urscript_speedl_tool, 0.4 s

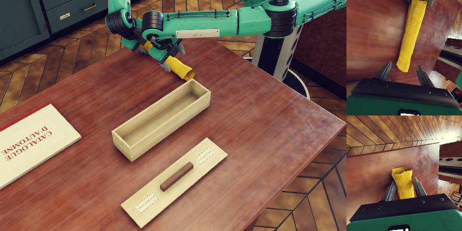R -87 893 1119, 43 81 40, 59 -59 55, 47. L 14 837 970, 32 90 31, 62 -44 65, 70. Camera 922, 1 76 65, 100 -1 0

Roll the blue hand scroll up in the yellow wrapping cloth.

speedl(in_tool([-0.002, 0.001, -0.021, 0.00, 0.00, 0.00]), a=5) # right
rq_move(80) # right
speedl(in_tool([-0.067, 0.016, -0.083, 0.44, 0.04, -0.26]), a=5) # left
rq_move(92) # left
